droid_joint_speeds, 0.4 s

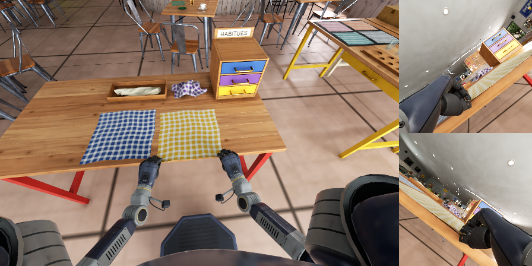R joints -49 -31 18 90 43 31 -28, 422 -142 8, 76 16 -64, 62 13 77, 0, tips 15 40 126, 22 52 126, 4 53 127, -13 47 122, -28 49 109. L joints -50 -33 19 91 43 31 -26, 419 154 8, 75 -16 -64, -63 13 -77, 0, tips 15 -42 125, 21 -55 125, 4 -52 126, -13 -47 122, -28 -49 109. Torso joints 590. Base. Head -6 54. Camera 102 -7 661, 58 -6 -81, -10 -100 0

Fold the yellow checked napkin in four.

[0.02, -0.01, -0.01, 0.04, 0.01, -0.02, -0.02, 1.00, 0.000, 0.000, 0.000, 0.000, 0.000, 0.000, 0.000, 0.000, 0.000, 0.000, 0.000, 0.000, 0.000, 0.000, 0.000, 0.02, -0.01, -0.01, 0.04, 0.01, -0.02, -0.02, 1.00, 0.000, 0.000, 0.000, 0.000, 0.000, 0.000, 0.000, 0.000, 0.000, 0.000, 0.000, 0.000, 0.000, 0.000, 0.000, 0.000, 0.000, 0.000, 0.000, 0.00, 0.00]
